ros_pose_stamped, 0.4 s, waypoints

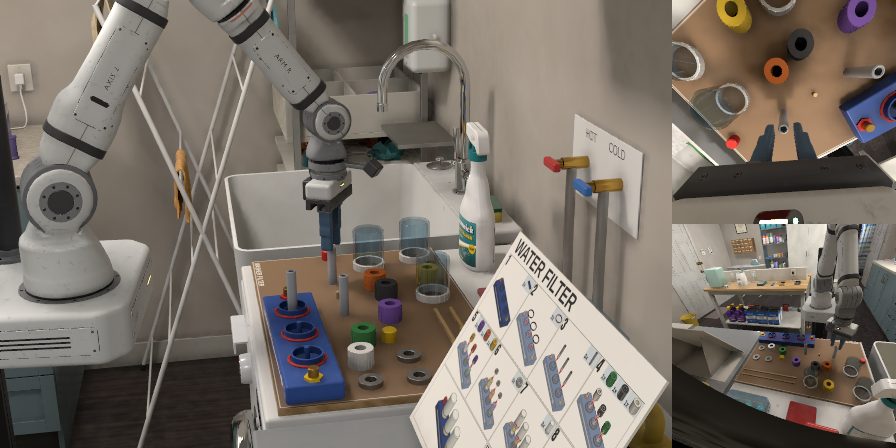R 500 126 95, 0 -1 -100, -39 -92 1, 27. Base. Camera 450 -1549 708, 3 94 -33, 100 -5 -3
pose: {position: {x: 0.4996, y: 0.1260, z: 0.0953}, orientation: {x: 0.980, y: -0.201, z: 0.000, w: 0.003}}
gripper: {position: 0.0266}
base: {forward: 0.0000, left: 0.0000, turn_left: 0.000}

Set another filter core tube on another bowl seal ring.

pose: {position: {x: 0.4997, y: 0.1259, z: 0.0567}, orientation: {x: 0.980, y: -0.200, z: 0.003, w: 0.002}}
base: {forward: 0.0002, left: 0.0000, turn_left: 0.000}
